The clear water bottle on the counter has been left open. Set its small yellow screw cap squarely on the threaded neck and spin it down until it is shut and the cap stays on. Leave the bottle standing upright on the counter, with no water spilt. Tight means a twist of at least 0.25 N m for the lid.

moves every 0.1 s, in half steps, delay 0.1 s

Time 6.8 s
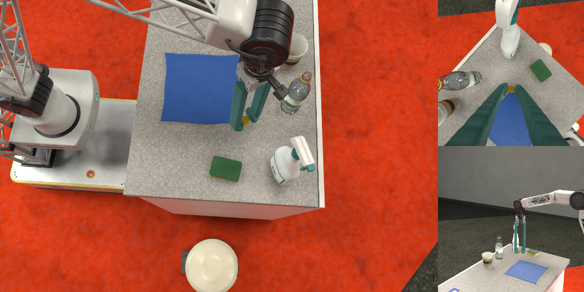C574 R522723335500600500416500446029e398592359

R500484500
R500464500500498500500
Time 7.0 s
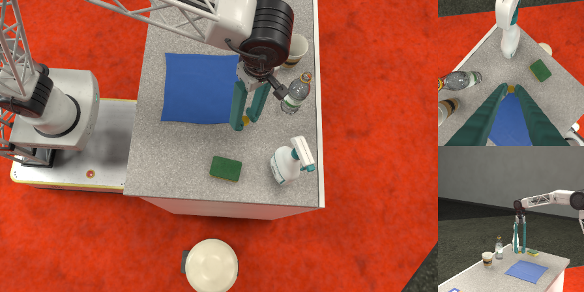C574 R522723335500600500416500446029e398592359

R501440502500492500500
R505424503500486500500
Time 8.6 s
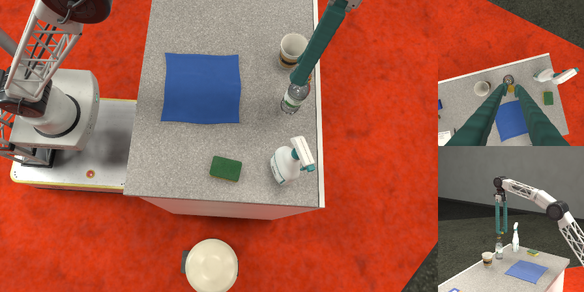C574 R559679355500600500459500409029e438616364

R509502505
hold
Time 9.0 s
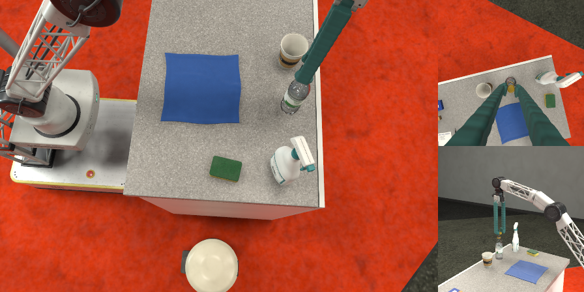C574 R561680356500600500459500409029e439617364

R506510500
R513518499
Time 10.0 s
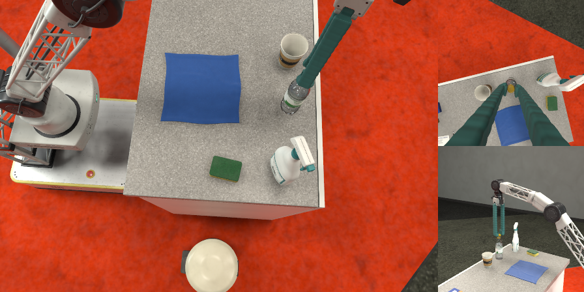C574 R563685355500600500459500409029e440617364

hold
R499500502
hold
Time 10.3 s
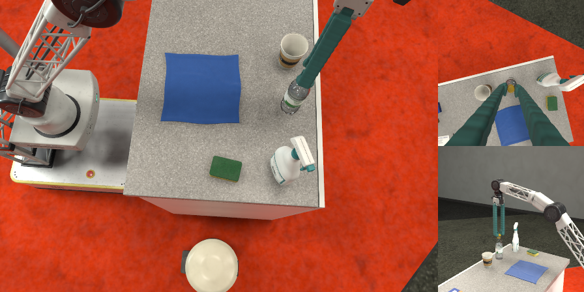C574 R563685355500600501459500409029e440617364

R499504502
R500506500
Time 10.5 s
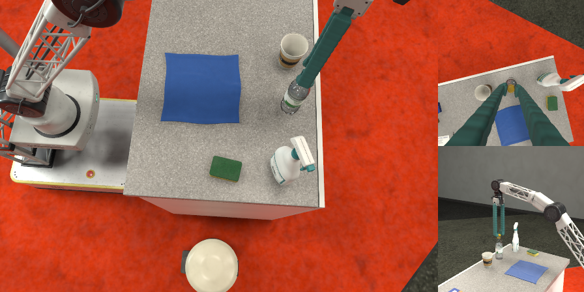C574 R563685356500600500459500409029e440617364

R500506500
R500506500
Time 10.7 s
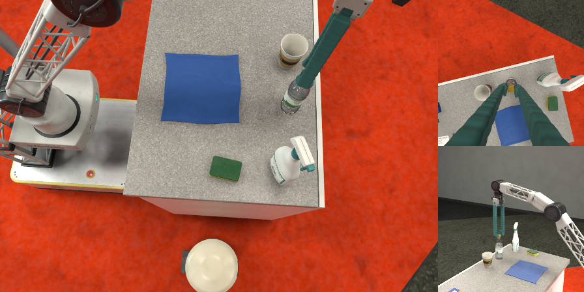C574 R563686356500600500459500409029e440617364

R500506500
R500504500
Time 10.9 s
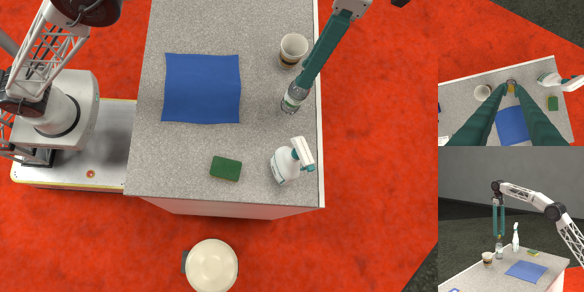C574 R563687356500600500459500409029e439617364

R500504500
R500500500
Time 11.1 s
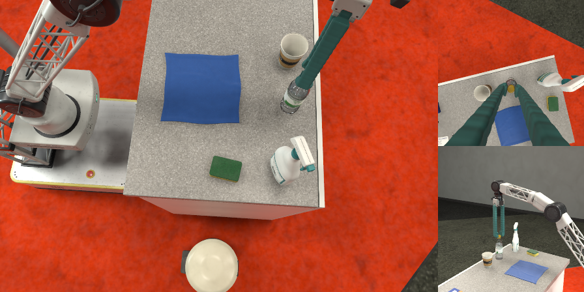C574 R563687356500600500459500409029e439617364

hold
hold
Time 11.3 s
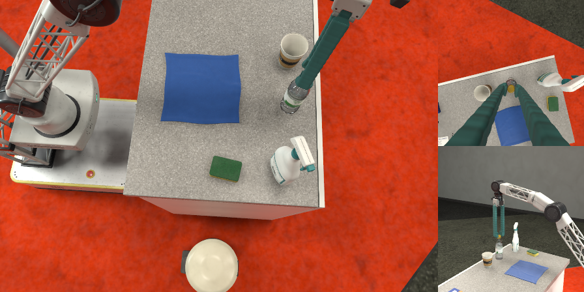C574 R563687356500600500459500409029e439617364

hold
hold
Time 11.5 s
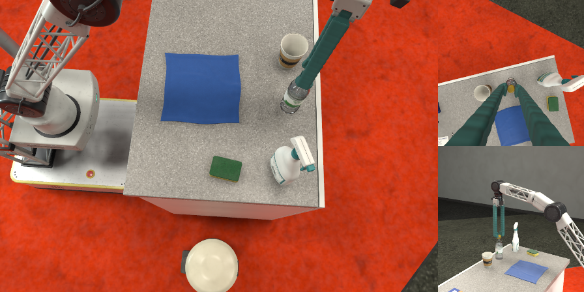C574 R563687356500600500459500409029e439617364

hold
R500504500500518500500
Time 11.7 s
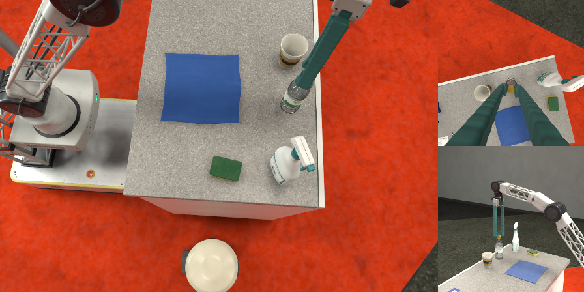C574 R563687356500600500459500409029e439617364

R500508500500540500500
R500508500500560500500
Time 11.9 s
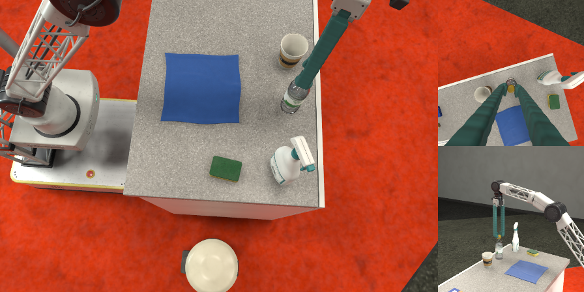C574 R563687356500600500447500415029e439616364

R500508500500572500500
R502508501500576500500
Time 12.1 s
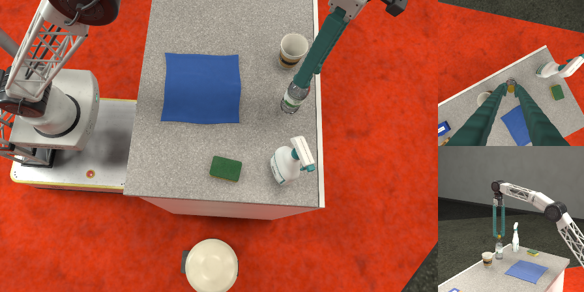C574 R563687356500600500427501432029e439616364

R502508501500578500500
R502508499499578502500
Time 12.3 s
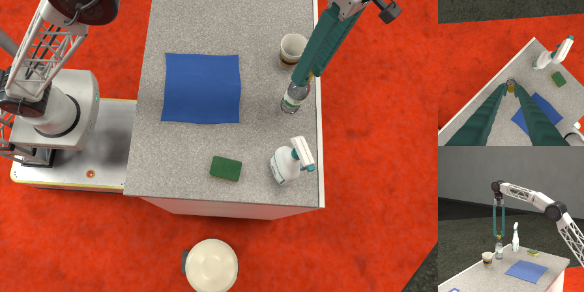C574 R563687356500600500411500455029e439616364

R502508499500578500500
R501508498500578500500
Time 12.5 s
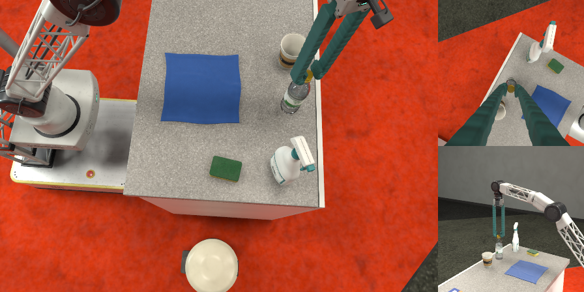C574 R563687355500600500402500482029e439617364

R500508500500578500500
R500508500500578500500
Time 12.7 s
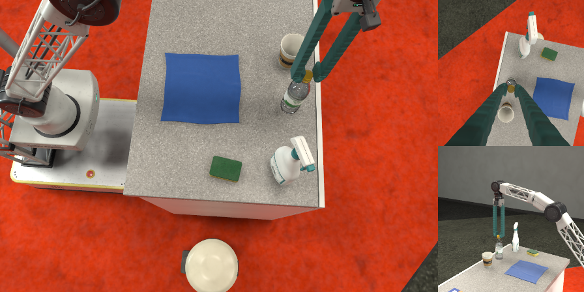C574 R563687355500600500401500510029e439617364

R501508498500578500500
R501508498500578500500
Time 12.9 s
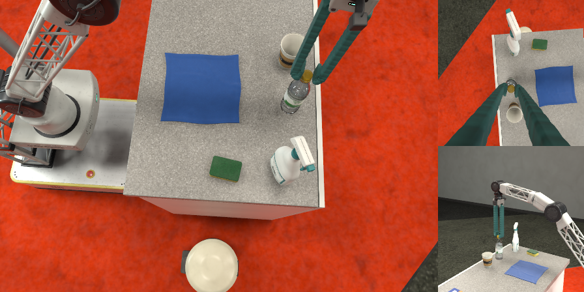C574 R563687355501600500408501538029e439616364

R502508499499580502500
R502508499499580502500
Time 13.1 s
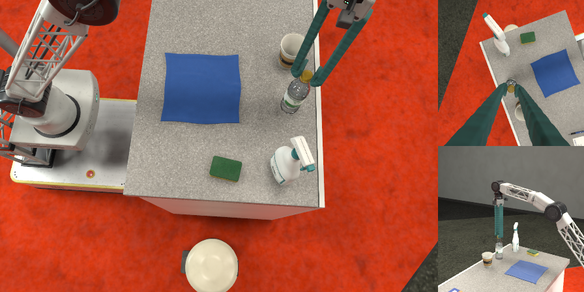C574 R563687355500600500422500563029e439617364

R502508499500578500500
R501508498500578500500
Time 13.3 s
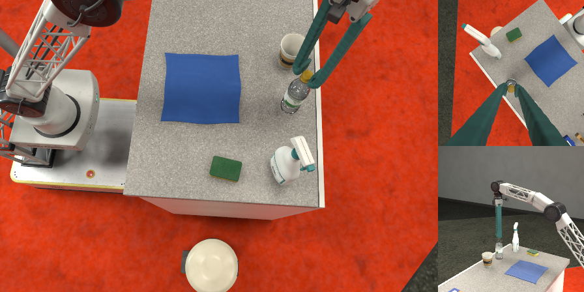C574 R563687355500600500444500583029e440617364

R500508500500578500500
R500508500500578500500
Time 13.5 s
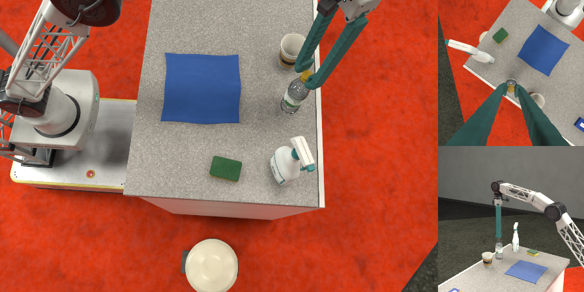C574 R563687355500600500469500595029e440617364

R500508500500578500500
R501508498500578500500
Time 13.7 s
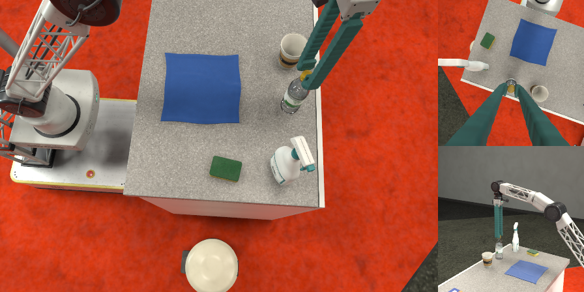C574 R563687355500600500497500600029e439617364

R499508498500578500500
R499508498500578500500
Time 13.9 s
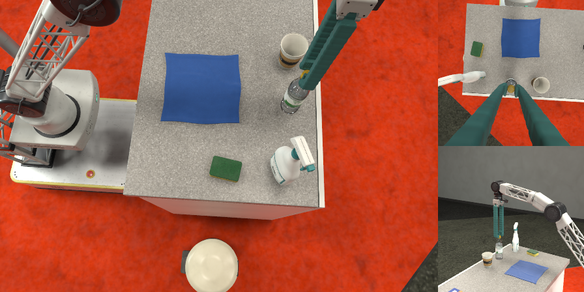C574 R563687355500600500526500597029e439617364

R499508498500578500500
R501508498500578500500
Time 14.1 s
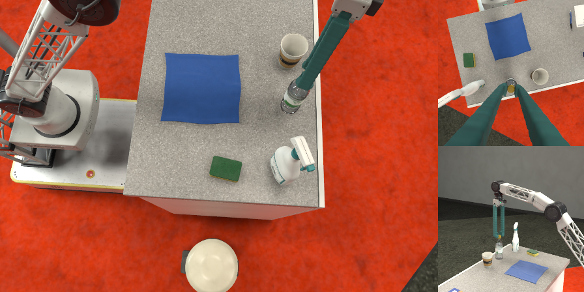C574 R563687355501600500552500585029e439616364

R500508500499578502500
R500508500499580502500
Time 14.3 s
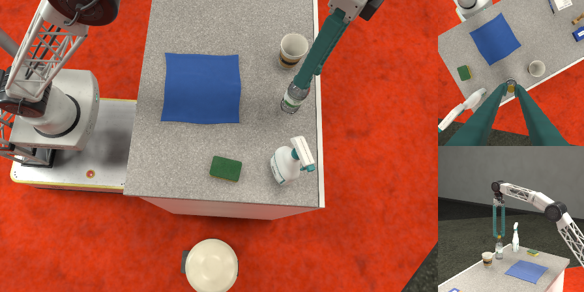C574 R563687355500600500574500567029e439617364

R500508500500580500500
R498508499500578500500
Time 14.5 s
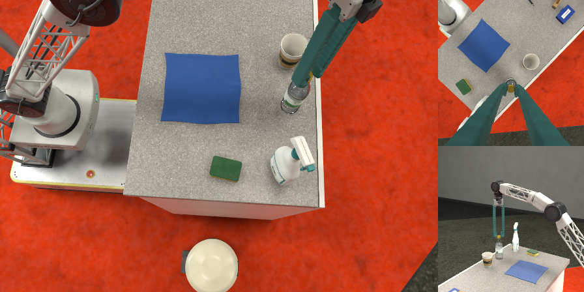C574 R563687355500600500590500543029e439617364

R500508500500572500500
R501508498500546500500
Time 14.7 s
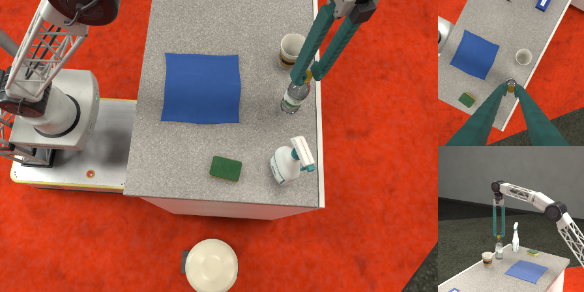C574 R563688355500600500599500517029e439616364

hold
R500508500500504500500
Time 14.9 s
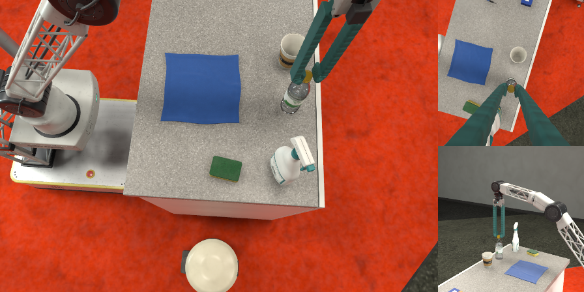C574 R562688355501600500599499510029e438616364

hold
hold
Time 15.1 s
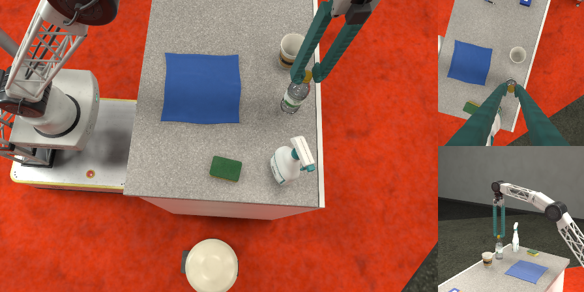C574 R562688355501600500600499509029e438616364

R502508499499502502500
R504514499499516502500
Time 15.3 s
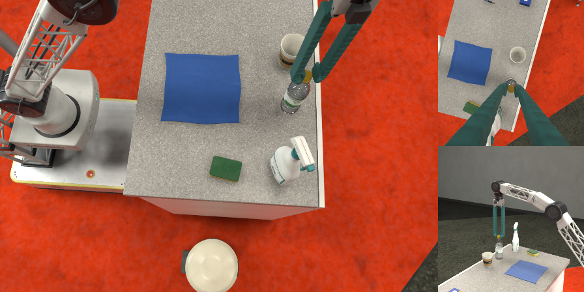C574 R563688355500600500600500509029e439616364

R504520499500530500500
R502526499500536500500
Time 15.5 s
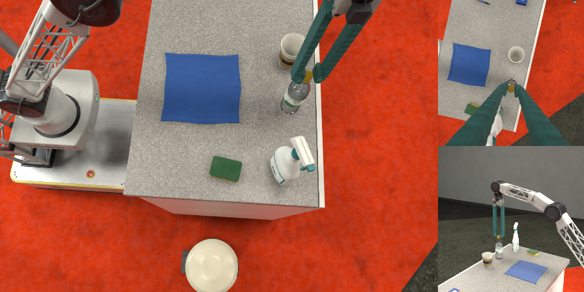C574 R563688355500600500600500499029e439617364

R504532499500536500500
R504536499500538500500
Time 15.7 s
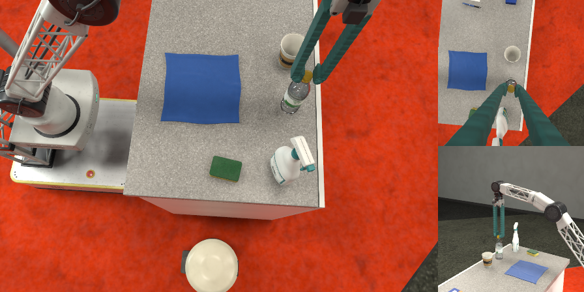C574 R563688355500600500599500486029e439617364

R504540499500536500500
R504542499500528500500
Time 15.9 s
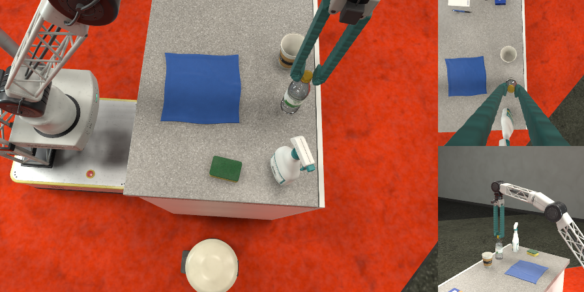C574 R563688355501600500596499473029e439616364

R504542499499520502500
R504544499499516502500
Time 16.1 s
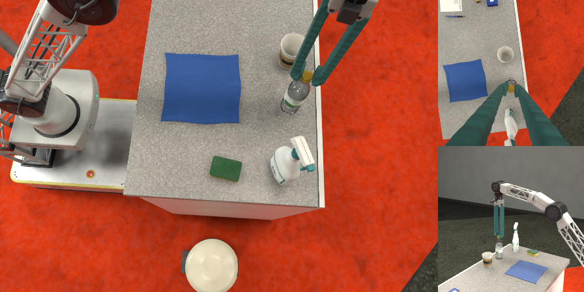C574 R563688355501600500594499467029e439616364

R502502501500496500500
hold
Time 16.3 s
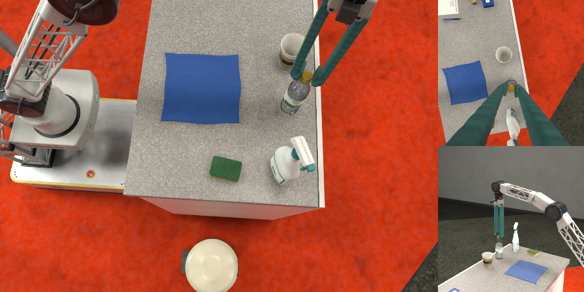C574 R563688355500600500594500467029e439616364

hold
hold
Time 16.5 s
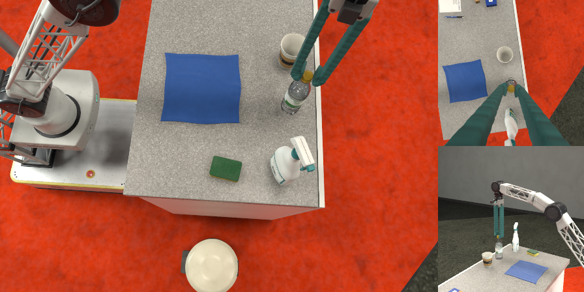C574 R563688355501600500595499469029e438616364

hold
R500500500
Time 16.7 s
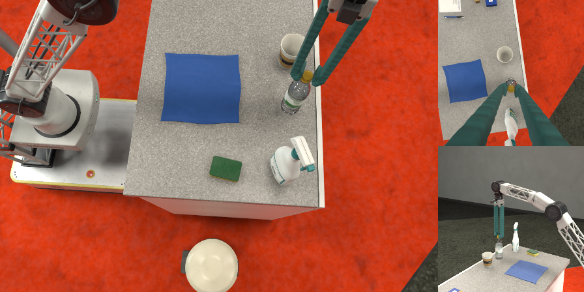C574 R563688355501600500595499469029e438616364

hold
hold
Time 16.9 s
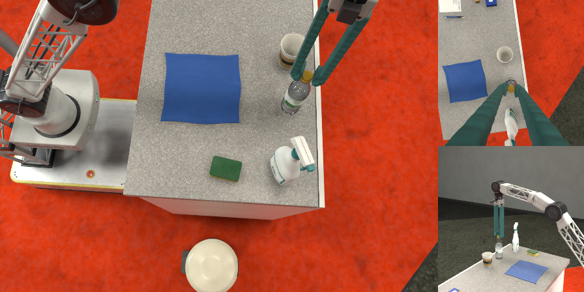C574 R563688355501600500595499469029e438616364

hold
R500500500500500500521
